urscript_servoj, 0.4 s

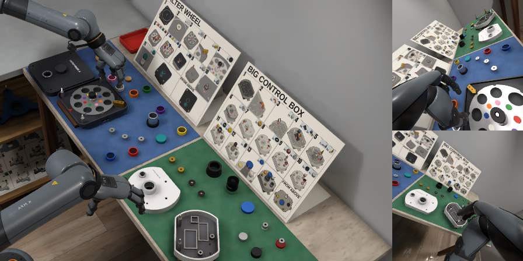R joints 72 121 -59 120 -77 60 -156, 465 -317 1073, 0 0 -100, 100 0 0, 96, tips 17 -13 122, 29 106 123, 6 107 125, -18 107 121. L joints 101 88 -104 105 117 -39 -16, 607 285 953, 0 0 -100, -74 67 0, 25, tips 17 -18 123, 26 -75 124, 6 -44 75, -13 -40 67. Torso joints 576. Base. Camera 291 -1117 2180, 30 64 -71, 93 -35 8
servoj([1.2646, 2.1056, -1.0276, 2.0960, -1.3500, 1.0433, -2.7212]) # right
rq_move(0) # right
set_thumb([0.017, -0.013, 0.122]) # right
set_index([0.029, 0.106, 0.123]) # right
set_middle([0.006, 0.107, 0.125]) # right
set_ring([-0.018, 0.107, 0.121]) # right
servoj([1.7554, 1.5314, -1.8225, 1.8320, 2.0424, -0.6879, -0.2858]) # left
rq_move(188) # left
set_thumb([0.017, -0.018, 0.123]) # left
set_index([0.026, -0.075, 0.124]) # left
set_middle([0.006, -0.044, 0.075]) # left
set_ring([-0.013, -0.040, 0.067]) # left
set_torso([0.576])
set_base([0.000, 0.000, 0.0000])

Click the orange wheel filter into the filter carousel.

servoj([1.2629, 2.1051, -1.0296, 2.0967, -1.3511, 1.0405, -2.7209]) # right
servoj([1.6279, 1.3156, -1.6671, 1.4337, 2.3457, -0.9153, -0.8154]) # left
set_ring([-0.013, -0.041, 0.066]) # left
set_torso([0.577])
